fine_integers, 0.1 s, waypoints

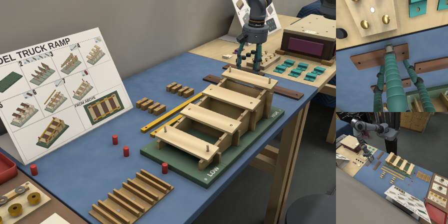R 515 -21 -1, 1 0 -100, -86 -51 -1, 75. Base. Camera -75 1241 572, 55 -67 -50, -77 -64 0
51454,-2081,-96,-27278,15459,-80,7533,0,0,0

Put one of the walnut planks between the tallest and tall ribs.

51454,-2081,404,-27328,15498,-219,6694,-2,-12,-5
